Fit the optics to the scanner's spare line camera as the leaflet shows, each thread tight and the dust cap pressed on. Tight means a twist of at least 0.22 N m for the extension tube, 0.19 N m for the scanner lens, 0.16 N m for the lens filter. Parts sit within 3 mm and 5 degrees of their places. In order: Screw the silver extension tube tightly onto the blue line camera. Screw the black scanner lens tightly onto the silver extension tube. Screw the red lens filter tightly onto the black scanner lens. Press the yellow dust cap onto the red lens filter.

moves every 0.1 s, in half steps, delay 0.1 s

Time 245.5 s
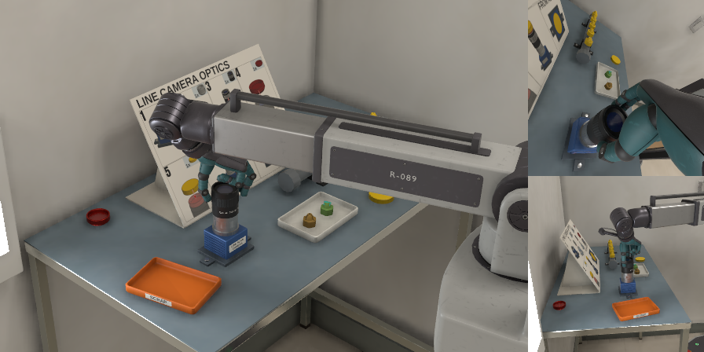C531 R475734630500600500592500540064t516507622i524586623m507585623r492528567l483531559e474684606

Rr499501504l500500506
Ri499500500r500501503l500500505
R501500502500494500500r500501503
R499500502500488500500r500501502
R499500502500482500500r500501502l500501502
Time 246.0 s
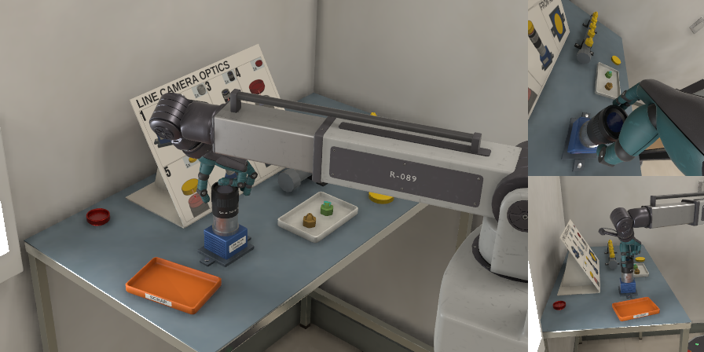C531 R475734630500600500591500541070t515505622i524590623m507590623r492530576l482531568e474684606

R501500502500478500500l500501502
R501500502500472500500
R499500502500466500500
R499500502500464500500l500501501
R500500500500464500500
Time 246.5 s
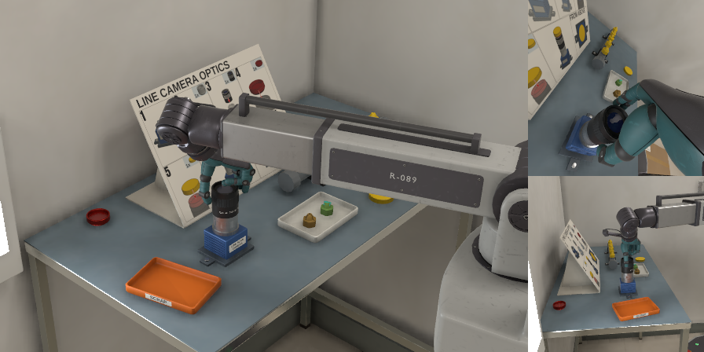C531 R475734631500600500578500562070t515505622i523590623m507590623r492531578l482532570e478684602

R500500500500464500500
R501500502500464500500
R501500504501464502500
R499500502501464502500
R501500502500464500500
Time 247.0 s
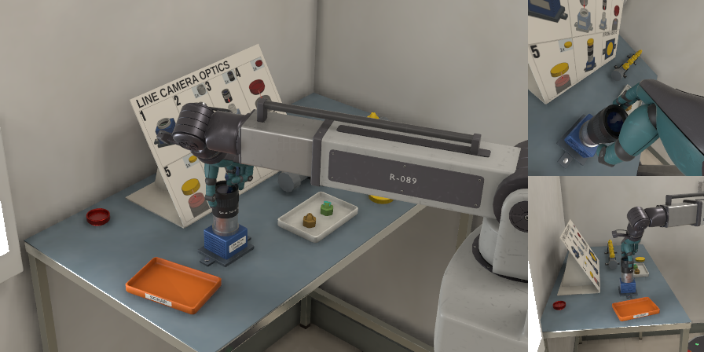C531 R475734631500600500552500585070t515505622i523590623m507590623r492531578l482532570e487684596

R501502502500464500500
R501502502500464500500
R501500502500464500500
R501498502501464502500
R499500502501462502500
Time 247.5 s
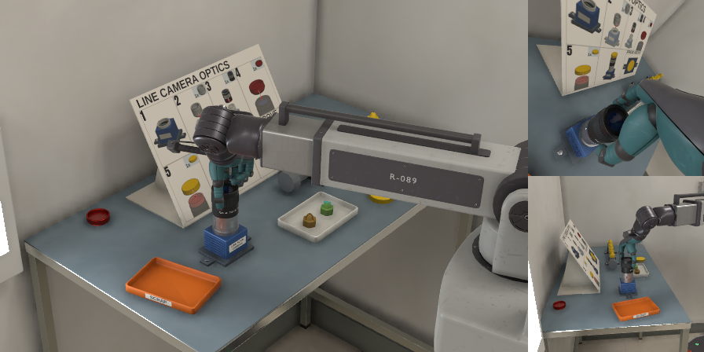C531 R475735630501600500519500598070t515505622i523590623m507590623r492531578l482532570e496685594

R499500502500462500500
R500500500500464500500
R500500500499464502500
R501500502499464502500
R501500502500464500500
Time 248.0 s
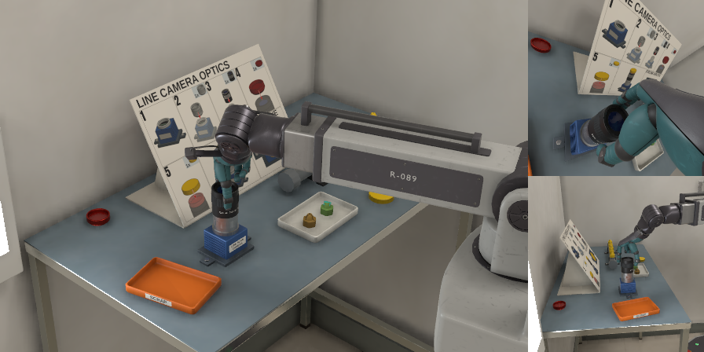C531 R474734630500600500483500599070t515505622i523590623m507590623r492531578l482532570e506684594

R499500502500464500500
R499500502500464500500
R501500502501464502500
R501500502499464502500
R501500502498464501500
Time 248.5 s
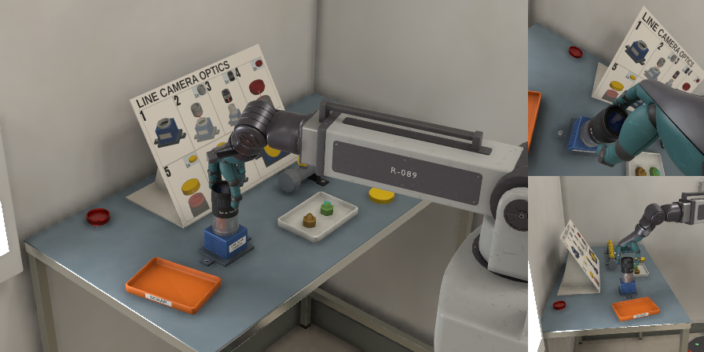C531 R474734630500600501450500586070t515505622i523590623m507590623r492531578l482532570e514684597

R499500502500464500500
R499500502500464500500
R501500502498464501500
R501500502498464501500
R501502502500464500500
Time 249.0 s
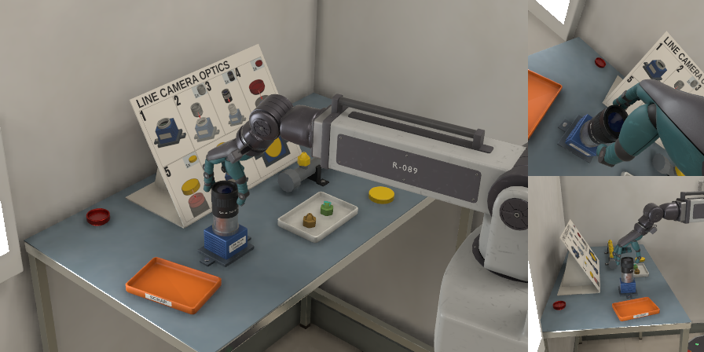C531 R474734630500600500423500564070t515505622i523590623m507590623r492531578l482532570e519684603

R499502502500464500500
R499500502498464501500
R501500502498464501500
R501500502500464500500
R501502502500464500500
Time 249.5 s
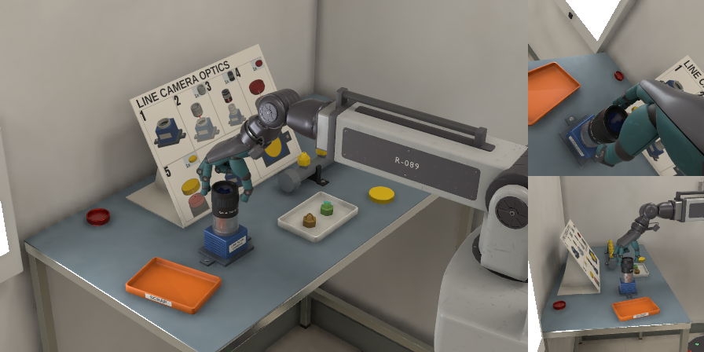C531 R474734630500600500406500533070t515505622i523590623m507590623r492531578l482532570e522684610

R499500502498462501500
R501500502498462501500
R500500500500464500500
R501500502500464500500
R499500502500464500500
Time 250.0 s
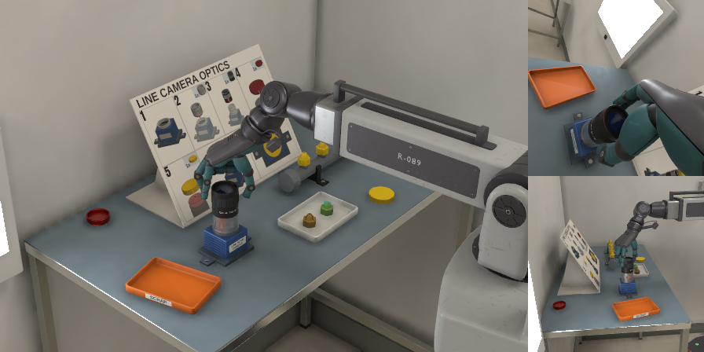C531 R475734630500600500400500498070t515505622i523590623m507590623r492531578l482532570e522684619

R499500502498464499500
R501502502498464499500
R501502502500464500500
R500500500500464500500
R499500502499464498500
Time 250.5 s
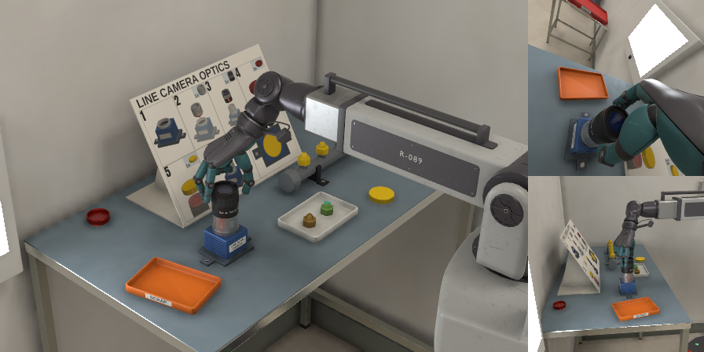C531 R475734630500600500407500463070t515505622i523590623m507590623r492531578l482532570e518684627

R499502502499464498500
R498502501498464501500
R498500501498470501500
R499500502499478498500
R501500502499482498500
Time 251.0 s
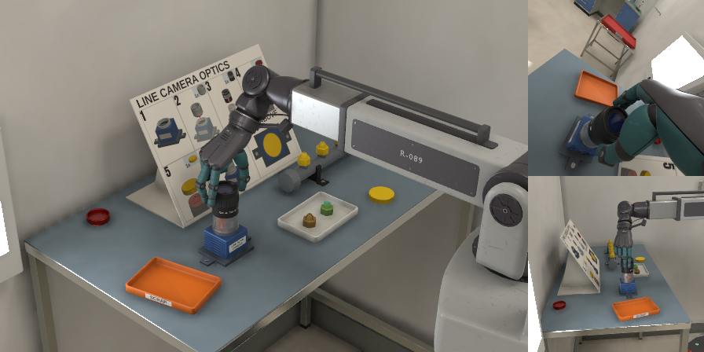C531 R474734630500600500425500434070t515505622i523590623m507590623r492531578l482532570e512684634

R501500502500486500500
R501500502500492500500
hold
hold
Rt500502500m500499500
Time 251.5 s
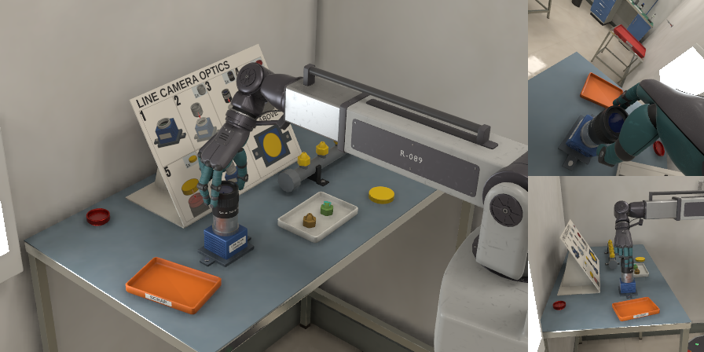C531 R475734630500600500432500427070t515505622i523590623m507590623r492531578l482532570e509684636

Rt500505500i500496500m500495500
hold
Rt500504500i500495500m500495500
Ri500495500m500495500
Rt500502500i500494500m500495500
Rt500502500i500494500m500495500
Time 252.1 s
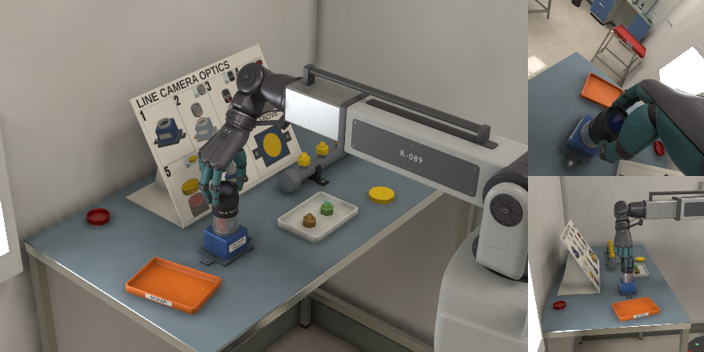C531 R475734630500600500432500427057t515510622i523583623m506583623r492531578l482532570e509684636

Rt500503500i500495500m500495500
Rt500503500i500495500m500494500
Rt500504500i501500500m500499500
Ri500498500m500497499
Rt501513498i499494500m500492498r500499497l501499498
Rt502521495i499488499m499487497r500499496l502499496
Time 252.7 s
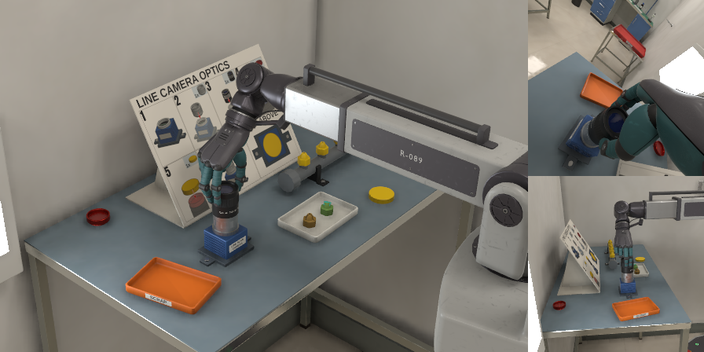C531 R475734630500600500432500427050t515514622i524579623m507579623r492531578l482532570e509684636

Rt502524494i499487498m499486496r500499496
Rt502524494i499486498m499484496r500499496l502500496
Rr500499496l501499496
Rt501524494r500499496l501499496
Rm500485496r500499496l501499496
Rr500499496l501500496
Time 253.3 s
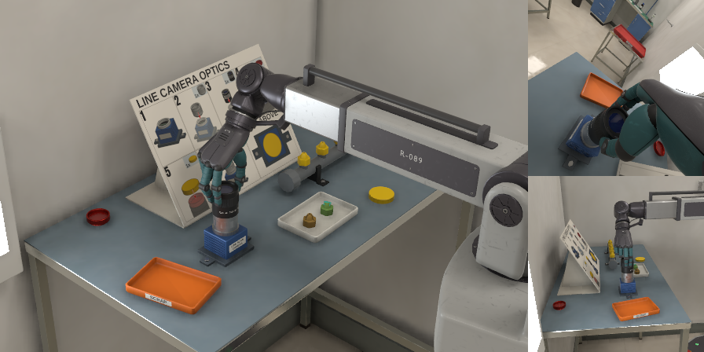C531 R475734630500600500432500427047t515515622i524577623m506578623r492529572l483531563e509684636

Rr500499496
R499500502500506500500r500499496l500500498
R499500502500512500500
R499500502500516500500r500500497l500501498
R499500502500522500500
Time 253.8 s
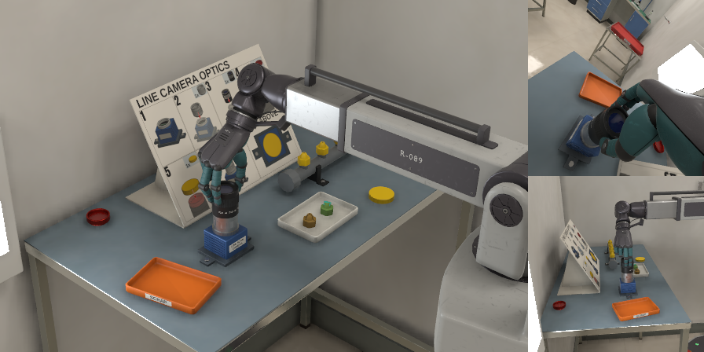C531 R475734630500600500429500430047t515515622i524577623m506578623r492528567l483530558e510684636

R499498502500528500500
R499498502500532500500r500501498
R499500502501534502500
R501500502501536502500
R501500502500536500500
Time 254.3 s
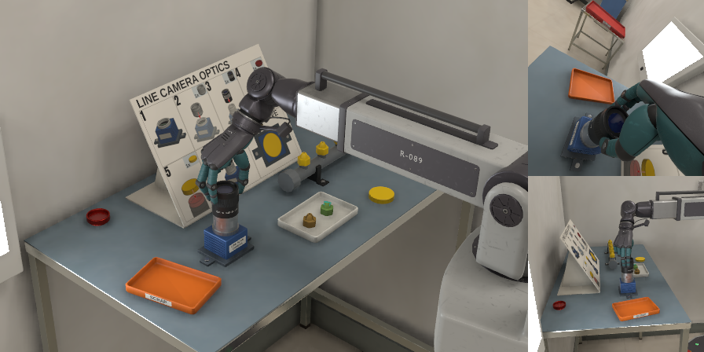C531 R474734630500600500413500451047t515515622i524577623m506578623r492529565l483531556e515684630

R499500502500536500500
R499500504500534500500
R499500504500534500500
R499500504500536500500
R501500504501536502500
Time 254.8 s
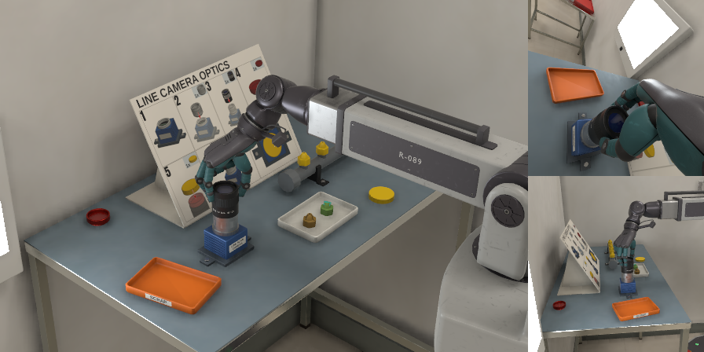C531 R474734630500600500401500484047t515515622i524577623m506578623r492529564l483531556e520684623

R501500504501534502500
R501500502500534500500
R501500504502536499500
R501500504502536499500
R501498502500534500500
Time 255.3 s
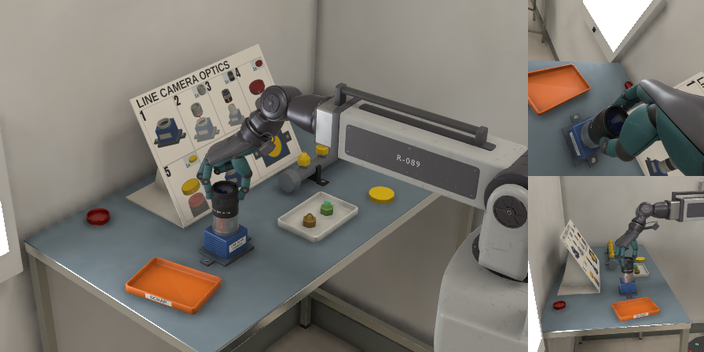C531 R474735630500600500402500518047t516515622i524577623m506578623r492529564l483531556e522685614

R501498504500534500500
R501500504500536500500
R501498504500536500500
R502498501502536499500
R502500501502536499500
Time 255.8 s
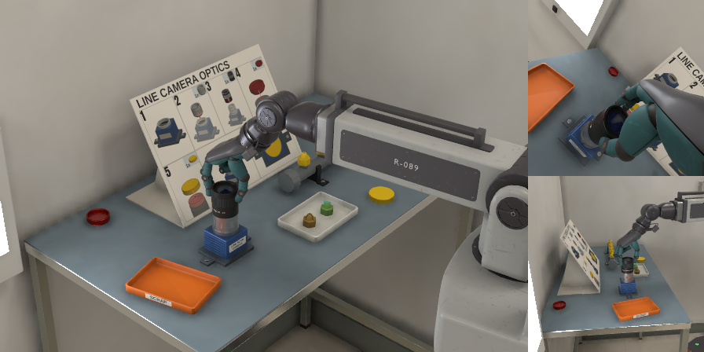C531 R474734630500600499413500550047t516515622i524577623m506578623r492529564l483531556e521684607

R501500502500534500500
R501500504500534500500
R502500501499530498500
R502500501499522498500
R502500501500518500500
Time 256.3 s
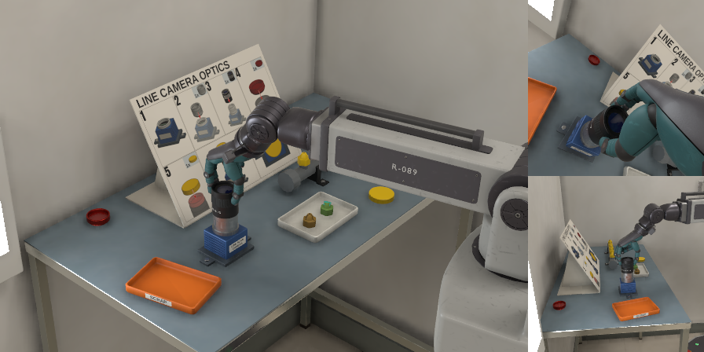C531 R474735630500600500434500575047t516515622i524577623m506578623r492529564l483531556e517684600

R502498501500514500500
R502498501500508500500
hold
hold
R502500501499506498500
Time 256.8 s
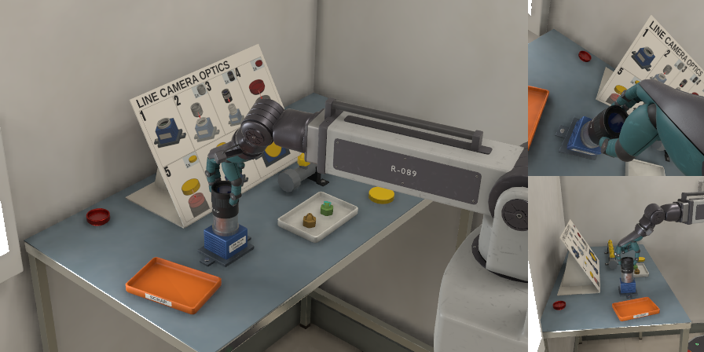C531 R474734630499600500443500582047t516515622i524577623m506578623r492529564l483531556e516684599

R502500501499512498500
R502500501500516500500
R502500501500520500500
R502498501499526498500
R502498501499532498500
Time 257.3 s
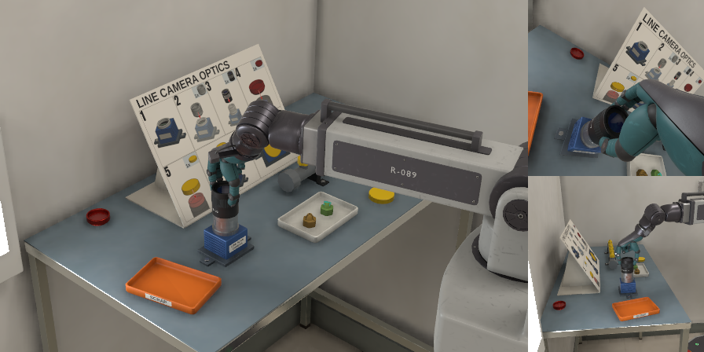C531 R474735631499600500453500588047t516515622i524577623m506578623r492529564l483531556e513685597

R502500501500536500500
R504500501500536500500t499524494i498486498m500486496r499500498
R504500501499536498500
R502498499499536498500
R502498499499534498500
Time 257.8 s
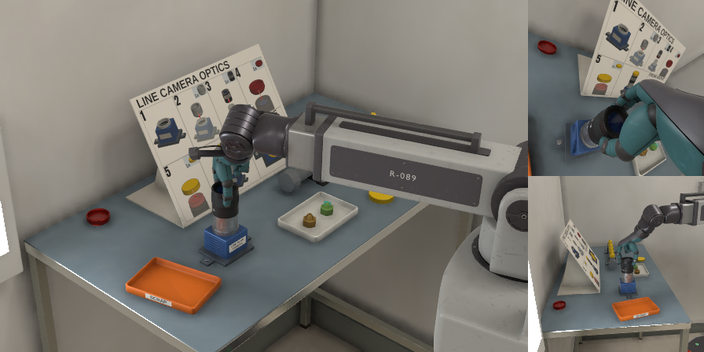C531 R474735631499600500485500599047t516515622i524577623m507578623r492529564l483531556e506684594

R504500501499534498500
R504500501499536498500
R504500499499536498500
R504500499499534498500
R504498499500534500500
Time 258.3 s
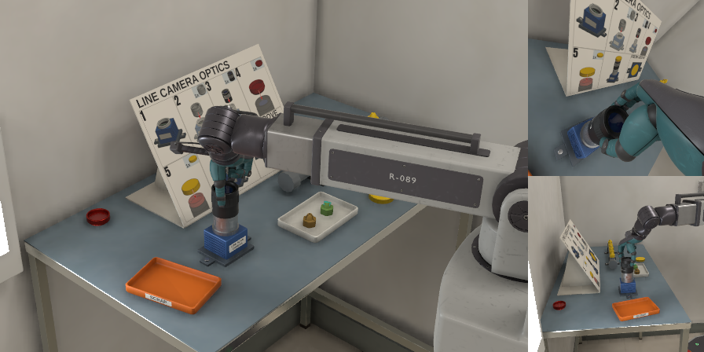C531 R474735631500600500519500598047t515515622i524577623m507578623r492529564l483531556e496684594

R504498499498536501500
R504500499498536499500
R502498499499536498500
R504498499499536498500
R504498499498534499500
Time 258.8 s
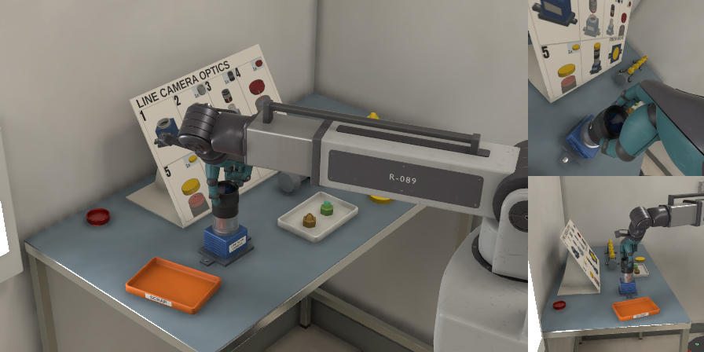C531 R474735631499600501551500586047t515515622i524577623m507578623r492529564l483531556e487684596

R504498499498534499500t501524494
R504500499498536499500
R502500499498536499500
R502500499498536499500
R502500499499534498500
